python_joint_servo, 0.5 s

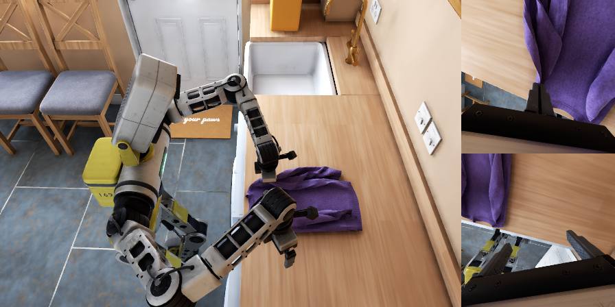R joints 125 48 -103 90 -68 101 -166, 457 -256 1153, 5 2 -100, 46 -89 0, 110. L joints 102 18 -101 92 94 -95 77, 451 79 988, 5 24 -97, 8 -97 -24, 2. Torso joints 416. Base. Camera 387 -644 1998, -6 64 -77, 100 4 -4
right.servo_j([2.177, 0.846, -1.797, 1.569, -1.186, 1.754, -2.896])
right.gripper.move(0.110)
left.servo_j([1.781, 0.312, -1.769, 1.608, 1.642, -1.650, 1.336])
left.gripper.move(0.002)
torso.move(0.416)
base.move(0.000, 0.000, 0.000)

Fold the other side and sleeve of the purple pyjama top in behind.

right.servo_j([2.175, 0.847, -1.797, 1.571, -1.186, 1.752, -2.896])
left.servo_j([1.746, 0.055, -1.860, 1.467, 1.566, -1.718, 1.275])
left.gripper.move(0.005)
torso.move(0.417)
